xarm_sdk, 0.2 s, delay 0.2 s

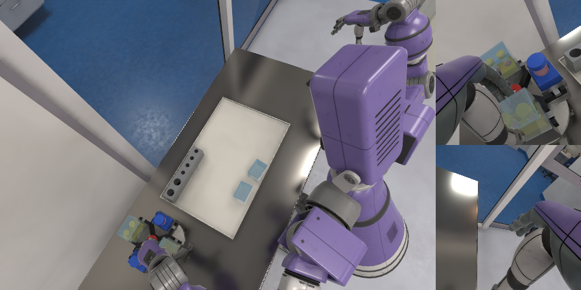R 323 -517 283, 0 0 -100, 96 -27 0, 96, tips 15 -12 123, 21 106 124, 4 106 125, -12 107 122. L 357 479 201, -2 -2 -100, -97 -22 2, 49, tips 15 -14 124, 24 -77 125, 6 -77 125, -10 -43 56. Base. Camera 150 318 1030, 34 -25 -91, -76 -64 -11
right.set_servo_cartesian([322.8, -516.8, 282.8, 179.8, 0.2, 74.6])
right.set_gripper_position(850)
right.move_thumb(15.0, -12.0, 123.1)
right.move_index(21.1, 105.7, 124.2)
right.move_middle(4.0, 106.2, 125.3)
right.move_ring(-12.5, 106.7, 121.6)
left.set_servo_cartesian([356.9, 478.9, 200.9, 178.7, -0.8, -77.1])
left.set_gripper_position(432)
left.move_thumb(15.2, -13.5, 124.4)
left.move_index(24.0, -77.3, 125.3)
left.move_middle(6.3, -77.4, 125.4)
left.move_ring(-9.9, -43.0, 55.7)
base.move(0.0, 0.0, 0.0)

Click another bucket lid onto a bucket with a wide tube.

right.set_servo_cartesian([322.8, -517.1, 282.7, 179.8, 0.2, 74.6])
right.move_thumb(14.9, -11.9, 123.1)
right.move_middle(3.9, 106.2, 125.3)
right.move_ring(-12.6, 106.7, 121.6)
left.set_servo_cartesian([345.8, 401.9, 226.6, 178.7, -2.2, -95.5])
left.set_gripper_position(664)
left.move_thumb(15.2, 0.1, 124.4)
left.move_index(24.0, -93.3, 125.3)
left.move_middle(6.3, -93.5, 125.4)
left.move_ring(-9.9, -42.0, 60.9)
